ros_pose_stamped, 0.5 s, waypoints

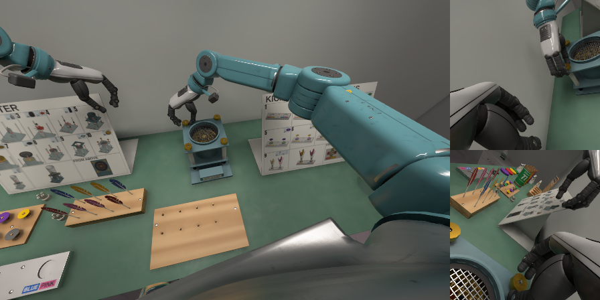R 601 -20 154, 1 5 -100, 23 97 5, 29, tips 15 25 124, 21 69 125, 4 68 125. L 634 189 253, 0 0 -100, -59 80 0, 19, tips 15 -30 125, 21 -64 126, 4 -64 125. Base. Head -19 53. Camera 154 -24 535, 57 -20 -80, -33 -95 0
right_pose: {position: {x: 0.6009, y: -0.0201, z: 0.1537}, orientation: {x: 0.117, y: 0.993, z: 0.024, w: 0.003}}
right_gripper: {position: 0.0291}
right_thumb: {thumb_x: 0.0152, thumb_y: 0.0247, thumb_z: 0.1241}
right_index: {index_x: 0.0212, index_y: 0.0691, index_z: 0.1250}
right_middle: {middle_x: 0.0037, middle_y: 0.0685, middle_z: 0.1249}
left_pose: {position: {x: 0.6339, y: 0.1893, z: 0.2530}, orientation: {x: -0.313, y: 0.950, z: 0.000, w: 0.001}}
left_gripper: {position: 0.0194}
left_thumb: {thumb_x: 0.0150, thumb_y: -0.0298, thumb_z: 0.1245}
left_index: {index_x: 0.0212, index_y: -0.0643, index_z: 0.1258}
left_middle: {middle_x: 0.0037, middle_y: -0.0641, middle_z: 0.1251}
base: {forward: 0.0000, left: 0.0000, turn_left: 0.000}
head: {pan: -0.331, tilt: 0.921}

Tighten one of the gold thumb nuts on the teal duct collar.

right_pose: {position: {x: 0.6011, y: -0.0217, z: 0.1516}, orientation: {x: 0.117, y: 0.993, z: 0.023, w: 0.003}}
right_gripper: {position: 0.0289}
right_thumb: {thumb_x: 0.0152, thumb_y: 0.0243, thumb_z: 0.1241}
right_index: {index_x: 0.0212, index_y: 0.0690, index_z: 0.1250}
right_middle: {middle_x: 0.0037, middle_y: 0.0680, middle_z: 0.1249}
left_pose: {position: {x: 0.6341, y: 0.1892, z: 0.2527}, orientation: {x: -0.312, y: 0.950, z: -0.001, w: 0.000}}
left_gripper: {position: 0.0195}
left_thumb: {thumb_x: 0.0150, thumb_y: -0.0299, thumb_z: 0.1245}
left_index: {index_x: 0.0212, index_y: -0.0647, index_z: 0.1258}
base: {forward: 0.0001, left: 0.0001, turn_left: 0.000}
head: {pan: -0.329, tilt: 0.921}
